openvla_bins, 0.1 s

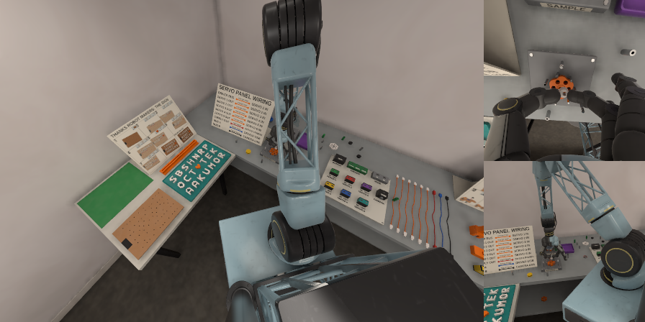R 223 -89 1032, 1 55 83, 86 43 -29, 10, tips 0 -19 158, 30 94 176, 0 15 161, -30 94 176. Base. Camera 873, 0 -56 -83

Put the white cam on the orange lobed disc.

126 129 129 128 128 128 0 128 128 128 128 128 128 128 128 128 128 128 128 128 128 128
